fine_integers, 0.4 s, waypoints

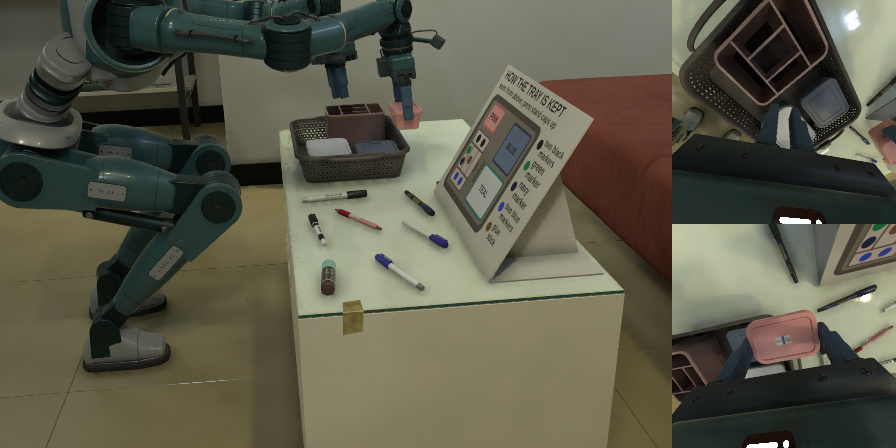R 585 -217 566, 10 -2 -99, -12 -99 0, 85. L 494 -7 561, 13 -10 -99, 52 -84 15, 16. Base. Camera 98 -1791 988, 19 90 -38, 97 -22 -4
58520,-21750,56605,31224,-1818,1604,8521,49396,-670,56149,28916,8226,1403,1591,0,0,0

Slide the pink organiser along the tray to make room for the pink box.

58518,-21749,56613,31223,-1818,1604,7543,51980,3496,55719,30362,2434,3981,1591,-13,17,0
